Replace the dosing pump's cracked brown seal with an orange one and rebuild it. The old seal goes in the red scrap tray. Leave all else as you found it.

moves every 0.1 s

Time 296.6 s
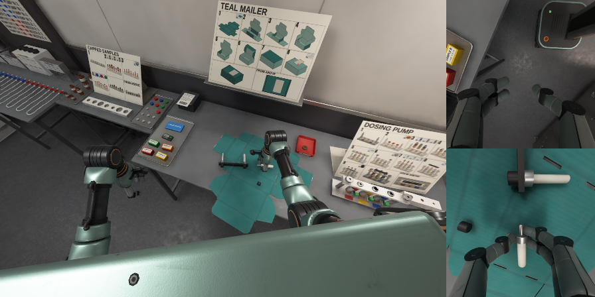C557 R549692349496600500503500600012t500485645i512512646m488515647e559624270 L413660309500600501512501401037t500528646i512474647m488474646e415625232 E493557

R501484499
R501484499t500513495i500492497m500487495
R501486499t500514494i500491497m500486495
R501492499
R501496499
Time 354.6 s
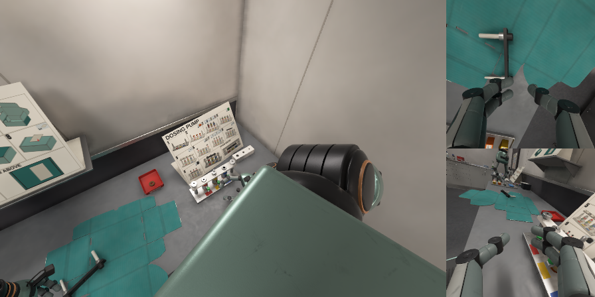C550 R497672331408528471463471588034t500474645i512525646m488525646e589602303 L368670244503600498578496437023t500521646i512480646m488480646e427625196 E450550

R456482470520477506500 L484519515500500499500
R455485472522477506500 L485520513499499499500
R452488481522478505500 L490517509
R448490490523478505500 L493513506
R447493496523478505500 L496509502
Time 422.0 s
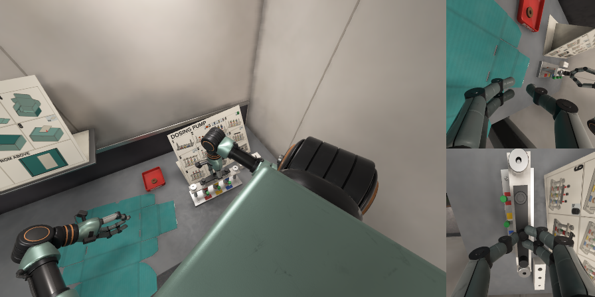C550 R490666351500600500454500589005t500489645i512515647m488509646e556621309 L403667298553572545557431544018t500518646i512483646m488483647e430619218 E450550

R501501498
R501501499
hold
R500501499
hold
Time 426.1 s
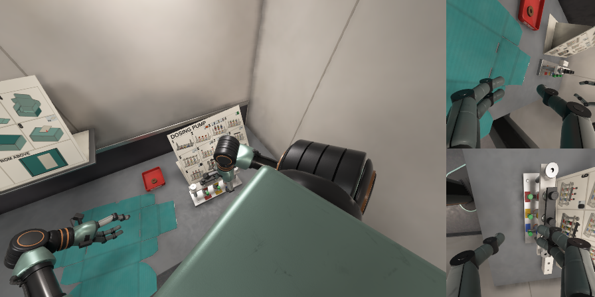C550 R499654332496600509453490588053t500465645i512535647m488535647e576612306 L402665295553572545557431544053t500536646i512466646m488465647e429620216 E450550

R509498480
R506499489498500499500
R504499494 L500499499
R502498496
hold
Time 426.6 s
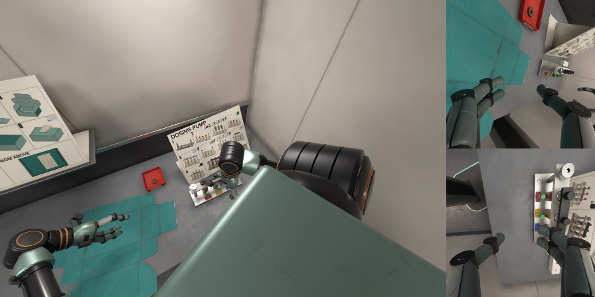C550 R502653326497600506453493588053t500465645i512535647m488535647e580610304 L401665295553572545557431544053t500536646i512466646m488465647e430620216 E450550

R501499498
hold
hold
hold
hold
R501499500
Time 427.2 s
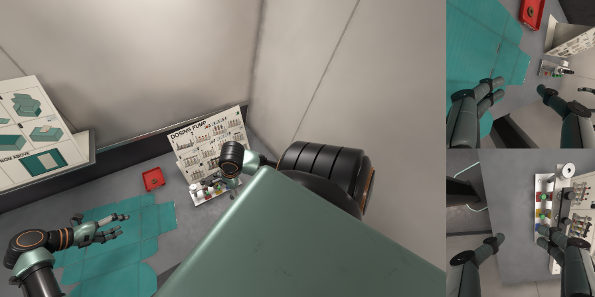C550 R503653326497600506453493588053t500465645i512535647m488535647e580610304 L401666295553572545557431544053t500536646i512466646m488465647e430620216 E450550

hold
hold
hold
hold
hold
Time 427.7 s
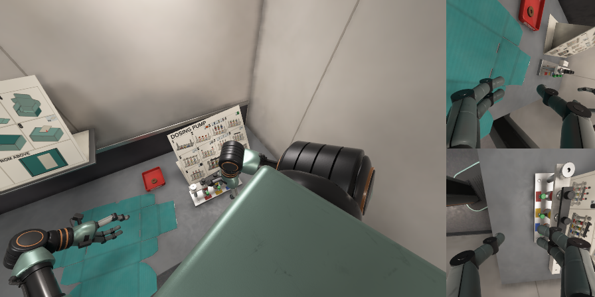C550 R503653326497600506453493588053t500465645i512535647m488535647e581609304 L401665295553572545557431544053t500536646i512466646m488465647e430620216 E450550

hold
hold
hold
hold
hold
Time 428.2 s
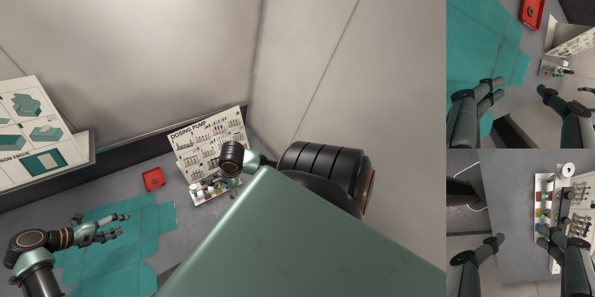C550 R503653326497600506453493588053t500465645i512535647m488535647e581609304 L401665295553572545557431544053t500536646i512466646m488465647e430620216 E450550

done
